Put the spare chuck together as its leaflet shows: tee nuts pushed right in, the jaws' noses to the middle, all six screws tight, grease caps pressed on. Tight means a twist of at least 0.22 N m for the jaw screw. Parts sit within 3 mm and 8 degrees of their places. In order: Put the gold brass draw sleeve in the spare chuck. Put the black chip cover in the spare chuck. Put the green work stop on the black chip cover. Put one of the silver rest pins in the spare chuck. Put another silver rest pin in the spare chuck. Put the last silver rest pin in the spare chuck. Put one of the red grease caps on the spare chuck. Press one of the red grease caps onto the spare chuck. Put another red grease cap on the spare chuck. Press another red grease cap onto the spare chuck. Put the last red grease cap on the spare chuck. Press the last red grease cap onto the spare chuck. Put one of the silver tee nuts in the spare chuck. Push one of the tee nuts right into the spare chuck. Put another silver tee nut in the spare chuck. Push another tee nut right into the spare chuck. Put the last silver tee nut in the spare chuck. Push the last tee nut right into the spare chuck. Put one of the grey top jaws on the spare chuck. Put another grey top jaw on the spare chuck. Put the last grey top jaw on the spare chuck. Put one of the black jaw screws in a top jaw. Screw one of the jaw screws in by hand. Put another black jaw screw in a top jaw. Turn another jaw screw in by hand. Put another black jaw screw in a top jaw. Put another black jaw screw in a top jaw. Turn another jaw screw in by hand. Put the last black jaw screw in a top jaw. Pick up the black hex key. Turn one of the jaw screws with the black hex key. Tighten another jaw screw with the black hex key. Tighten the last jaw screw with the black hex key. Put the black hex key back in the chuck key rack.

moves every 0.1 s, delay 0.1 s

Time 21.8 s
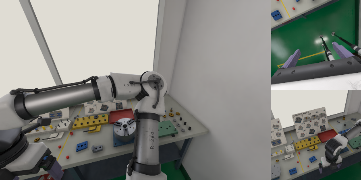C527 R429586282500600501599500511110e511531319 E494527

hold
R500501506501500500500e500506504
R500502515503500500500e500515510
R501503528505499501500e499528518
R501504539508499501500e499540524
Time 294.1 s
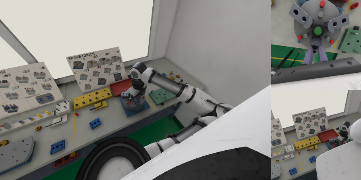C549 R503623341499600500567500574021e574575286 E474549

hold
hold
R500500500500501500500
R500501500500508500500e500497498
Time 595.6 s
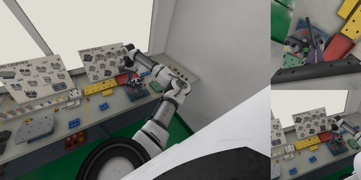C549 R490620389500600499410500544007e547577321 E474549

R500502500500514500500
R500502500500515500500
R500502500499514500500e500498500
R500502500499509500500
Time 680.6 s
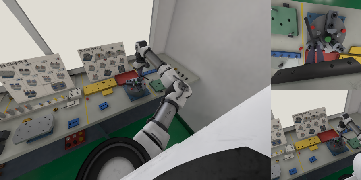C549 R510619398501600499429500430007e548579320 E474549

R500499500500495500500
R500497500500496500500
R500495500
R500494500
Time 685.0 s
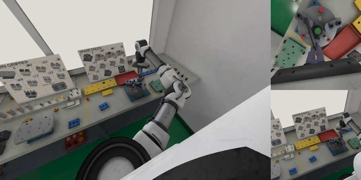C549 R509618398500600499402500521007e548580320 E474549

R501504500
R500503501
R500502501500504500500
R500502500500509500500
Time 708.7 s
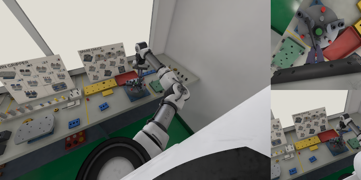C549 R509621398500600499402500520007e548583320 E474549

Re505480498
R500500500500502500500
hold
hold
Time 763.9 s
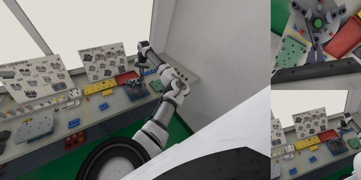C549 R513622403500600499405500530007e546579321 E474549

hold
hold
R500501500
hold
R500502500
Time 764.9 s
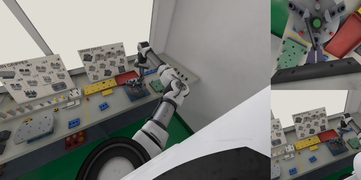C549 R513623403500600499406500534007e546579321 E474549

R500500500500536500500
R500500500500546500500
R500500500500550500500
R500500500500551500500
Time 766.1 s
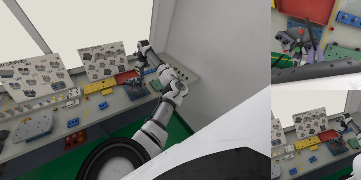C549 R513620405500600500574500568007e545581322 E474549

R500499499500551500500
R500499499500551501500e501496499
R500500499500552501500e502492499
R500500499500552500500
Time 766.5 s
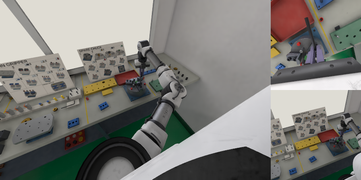C549 R513623405500600501600500499007e546583321 E474549

R500501500500551500500e499502501
R500501500499551500500
R500500500499552500500
R500500500500552500500e500503500
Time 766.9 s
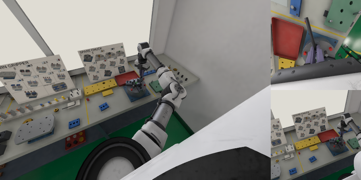C549 R514624405501600500573500431007e545585322 E474549

R499500500500551500500e504493499
R500500500500551500500
R500500500500552500500e501498499
R500500500501552500500
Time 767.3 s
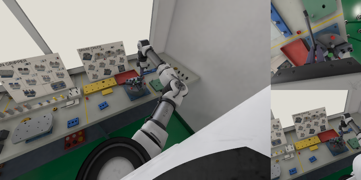C549 R514620404501600500507499400007e545580322 E474549

R499500500501551500500
R499500500500550500500e499504500
R499500500500541500500
R500500500500530500500
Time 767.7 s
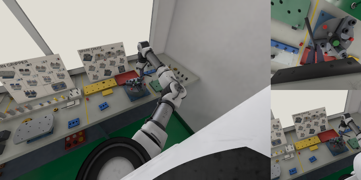C549 R514622403501600499439500421007e545583322 E474549

R500500500500516500500
hold
R500500500500501500500
hold
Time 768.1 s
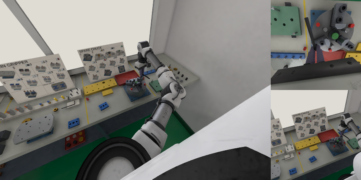C549 R514622403501600499424500435007e545584322 E474549

hold
R500500500500495500500
R500499500500491500500
R500497500500493500500
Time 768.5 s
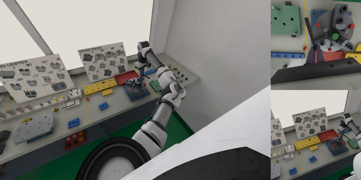C549 R514622403501600499429500430007e545584322 E474549

R500495500
R500495500
R500495500
hold
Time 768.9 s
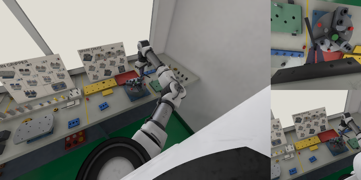C549 R514620403501600500430500429007e545583322 E474549

hold
hold
R500500500500489500500e501496499
R500500500500477500500
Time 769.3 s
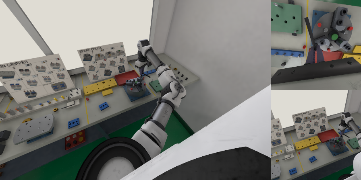C549 R514621403501600500437500422007e545584322 E474549

R500500500500465500500
R500501500500455500500e502497499
R500500500500450500500
R500499500500449500500
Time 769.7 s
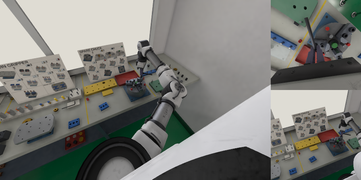C549 R514620404501600500488500401007e545581322 E474549

R500499500500449500500e501494499
R500500500500449500500
R500500500500449500500
R500501500500449500500e501497500
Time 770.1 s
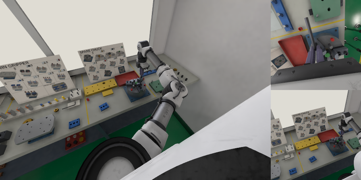C549 R514622404500600501558500419007e546581322 E474549

R500500500500448500500
R501499500500448500500
R501499500500449500500
R500500500500449500500
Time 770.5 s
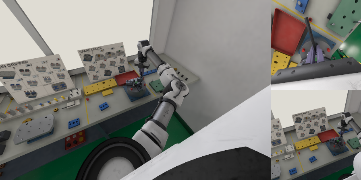C549 R513620405500600501598501480007e546579321 E474549

R500501500500449500500
R500500500500448500500
R500500500500448499500
R500500500500449499500
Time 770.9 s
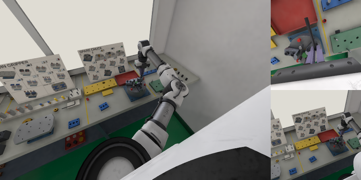C549 R513620404499600501585500553007e546580321 E474549

R499500500500449500500
R500500500500449500500
R500500500500448500500
R500500500500448500500
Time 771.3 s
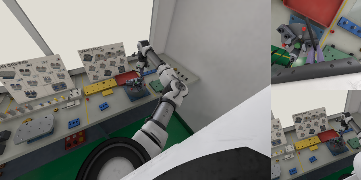C549 R513621404499600500527500596007e546580322 E474549

R500500500500449500500
R500500500500449500500
R500500500500449500500
R500500500500449500500
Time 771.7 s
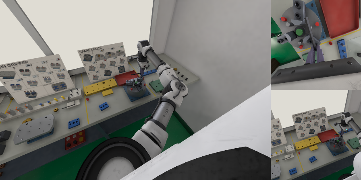C549 R513621404500600499446500584007e546580322 E474549

R500500500500448500500
R500499500500450500500
R500499500500459500500
R499500500500470500500
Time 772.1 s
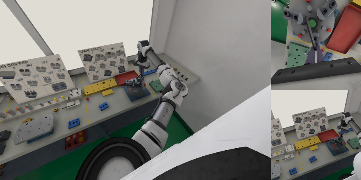C549 R513620403500600499408501539007e546580322 E474549

R499500500500484501500
R500500500500494501500
R501500500500499500500
hold
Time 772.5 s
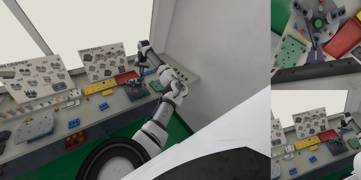C549 R513621403500600499403500525007e546580322 E474549

hold
R500501500500498500500
R500503500500497500500
R500504500500497500500
R500503500500499500500
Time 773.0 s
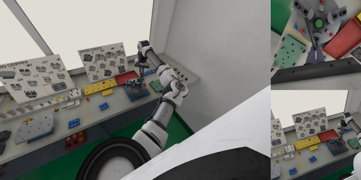C549 R513621403500600499403500523007e546581322 E474549

R500502500500503500500
R500502500500506500500
R500502500500507500500
R500501500500507500500
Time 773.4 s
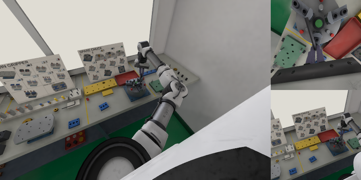C549 R513622403500600499404500527007e546581321 E474549

hold
hold
hold
R500501500
R500502500
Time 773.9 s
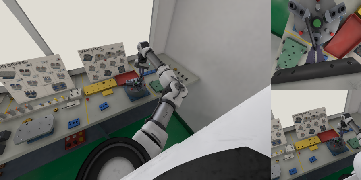C549 R513622403500600499405500532007e546582321 E474549

hold
hold
hold
R500501500500511500500
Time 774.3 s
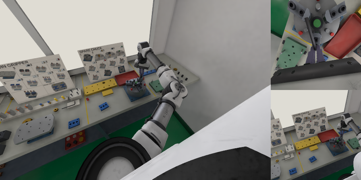C549 R513623403500600499405500532007e546582321 E474549

R500500500500523500500
R500500500500535500500
R500500500500544500500
R500500500500550500500
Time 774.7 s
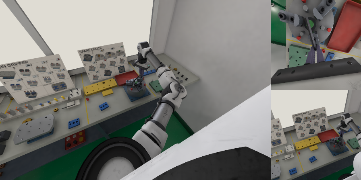C549 R513623403500600500430500571007e545584322 E474549

R500500500500551500500
R500500500500551500500
R500500500500551500500
R500500500499551500500
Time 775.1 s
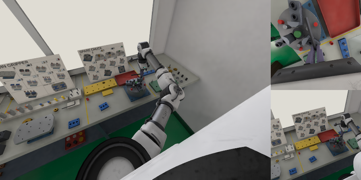C549 R513623404499600500497500600007e544587322 E474549

R500500500499551500500
R500500499500551500500
R500500499500551500500
R500500499500551500500
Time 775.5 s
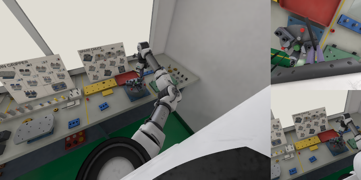C549 R513623404499600501565500576007e542591323 E474549

R500500499499551500500
R500500499500551500500e518455494
R500500499500549500500e521447493
R501500499500543501500
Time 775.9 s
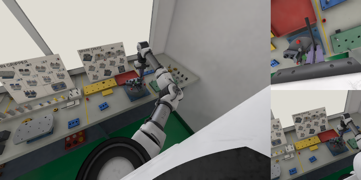C549 R513622405500600501599499515007e546581322 E474549

R501500499499531501500
R500500499499516500500
R500500499500506500500
hold
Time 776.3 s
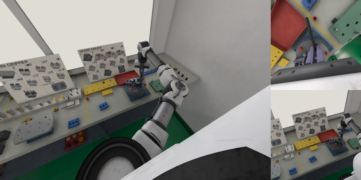C549 R513622405500600501599500485007e546580321 E474549

hold
R500500499499510500500
R500500499499522500500e500499500
R500500499499536500500
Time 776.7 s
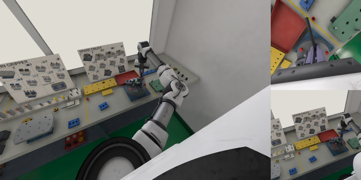C549 R513621405500600501595500470007e546579321 E474549

R500500499500546500500
R500499499500551500500e500501500
R500499499500551500500
R500499499500552500500
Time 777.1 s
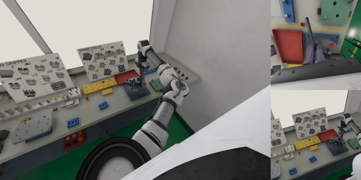C549 R514621404501600501554500416007e546580321 E474549

R500500500500552500500e499504500
R500500500500552501500
R500500500500552501500
R499500500500552500500e498503500
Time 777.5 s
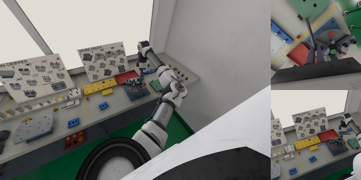C549 R514621404500600500481500402007e545583322 E474549

R499500500500550500500
R500500500500541500500
R500501500500530500500
R500501500500517500500e500500500
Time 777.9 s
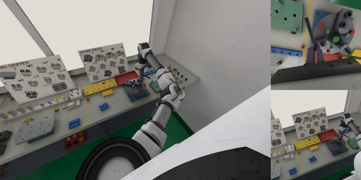C549 R514624403501600499429500430007e544587322 E474549

hold
hold
hold
R500498500500495500500
